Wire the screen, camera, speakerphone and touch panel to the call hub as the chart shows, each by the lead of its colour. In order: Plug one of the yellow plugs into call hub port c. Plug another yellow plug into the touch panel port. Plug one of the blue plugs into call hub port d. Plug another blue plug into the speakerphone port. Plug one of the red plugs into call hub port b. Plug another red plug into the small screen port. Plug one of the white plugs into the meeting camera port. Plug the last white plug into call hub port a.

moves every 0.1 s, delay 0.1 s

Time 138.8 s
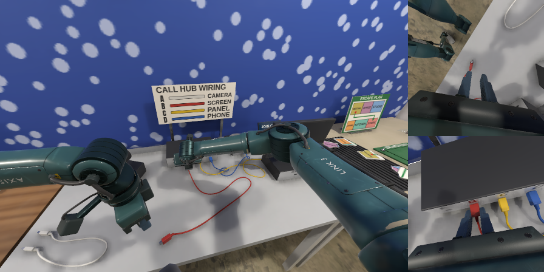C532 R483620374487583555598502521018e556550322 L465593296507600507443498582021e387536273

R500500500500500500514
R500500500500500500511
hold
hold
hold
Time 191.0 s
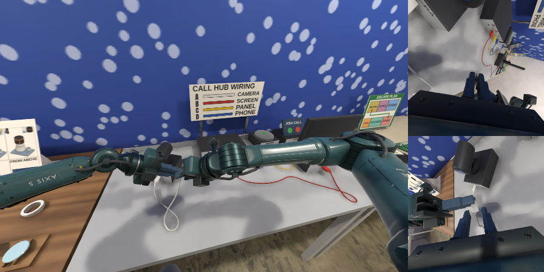C532 R483592329433567533574558533025e593551312 L478593336576556532552417521008e383554267

R493506503
R496504502
R498502501
hold
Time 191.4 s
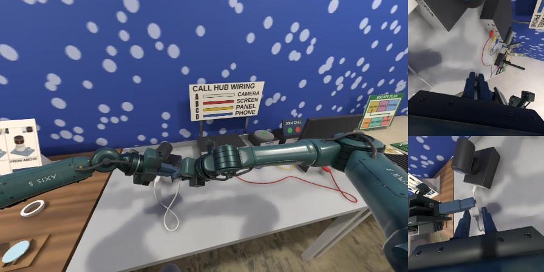C532 R480595330433567533574558533025e590552314 L478593336576556532552417521008e383554267

hold
hold
R500500500500500500474
hold
hold
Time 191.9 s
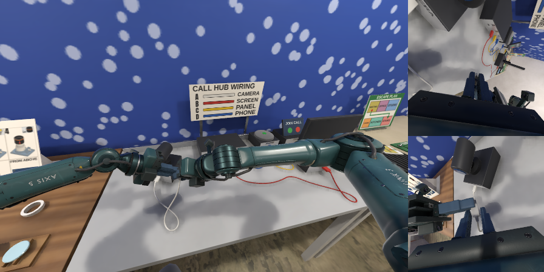C532 R480595330433567533574558533017e590553314 L478593336576556532552417521008e383554267

hold
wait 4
L500500500500500500515
L500500500500500500513
hold
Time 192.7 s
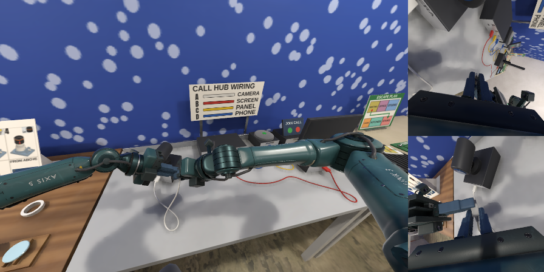C532 R480595330433567533574558533015e590553314 L478593336576556532552417521008e383554267

hold
hold
hold
L492494497
L483487494
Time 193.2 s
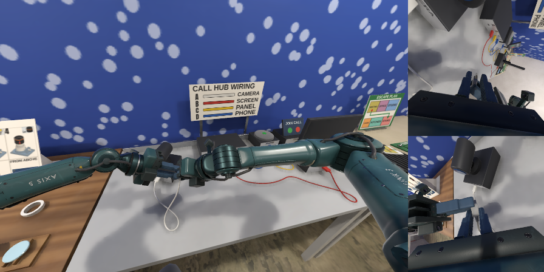C532 R480595331433567533574558533015e590553314 L478593336576556532552417521021e383554267

L473480488e484489478
Re502496500 L466476485
L462473484
R501500501 L463472485
